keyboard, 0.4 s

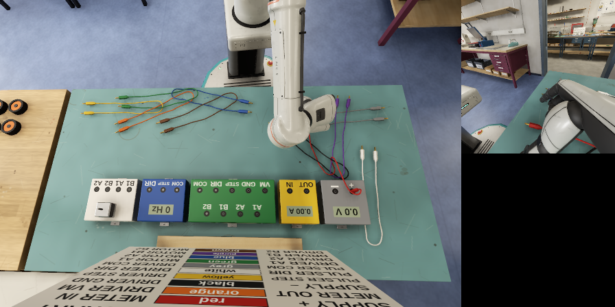R 227 736 436, -8 79 61, 99 0 13, 90, tips 21 -8 177, 21 145 177, 8 62 106, -14 57 94, -30 55 84. Base. Camera 774, -4 95 32, 100 5 0

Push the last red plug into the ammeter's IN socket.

> a1 f6 w2 k2 x30 thumb 0 16 0 index 0 -17 0
